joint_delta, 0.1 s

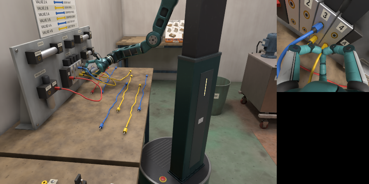R joints -36 13 61 80 -64 8, 408 421 909, 46 79 -41, 85 -52 -6, 6, tips 0 -13 135, 8 4 133, -11 6 135. Torso joints 795. Base. Camera -689 864 1290, 71 -56 -42, -62 -78 -2

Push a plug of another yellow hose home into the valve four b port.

R496526468505510493494t500505498i497498500m507496497 B500500500
